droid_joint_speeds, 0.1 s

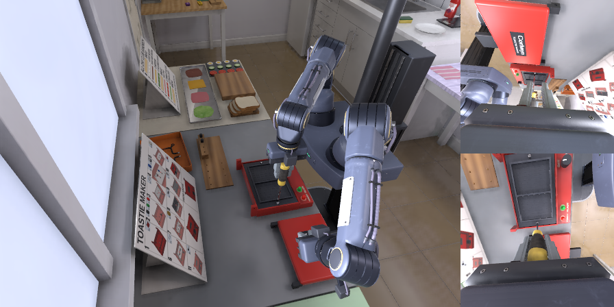R joints -68 68 -26 50 12 82 141, 379 264 1018, 0 -2 -100, -100 2 0, 29. L joints 28 39 -41 63 36 108 27, 387 484 1007, 0 -70 -71, 100 0 0, 18. Torso joints 524. Base. Camera 662 840 1691, -14 -71 -69, -98 20 -1

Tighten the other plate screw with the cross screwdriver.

[-0.01, -0.02, 0.00, -0.01, 0.00, 0.03, 0.01, 1.00, 0.00, 0.00, 0.00, 0.00, 0.00, 0.00, 0.00, 0.84, 0.000, 0.000, 0.000, 0.00]
